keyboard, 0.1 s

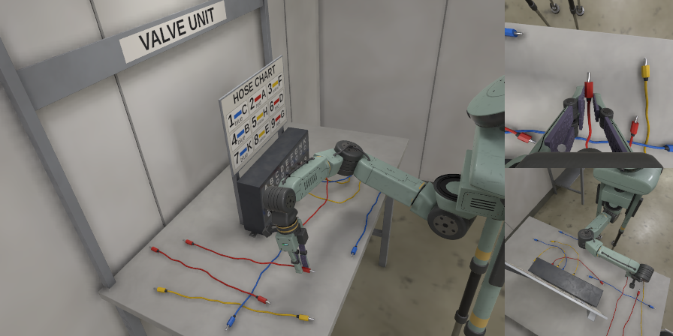R 44 864 772, 17 98 -8, -41 -1 -91, 14. Base. Camera 934, -6 54 84, 99 11 0

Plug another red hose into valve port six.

> d17 r19 s13 e4 x14
